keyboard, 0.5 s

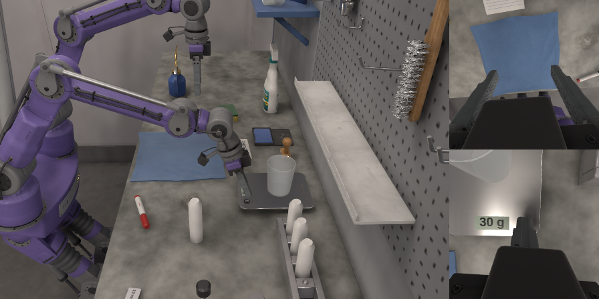R 73 735 878, 34 94 -1, -4 0 -100, 0. L -78 513 1124, 0 100 0, 3 0 -100, 80. Camera 789, 0 56 83, 100 -1 0

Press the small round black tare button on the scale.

R> a52 r75 w2 z80
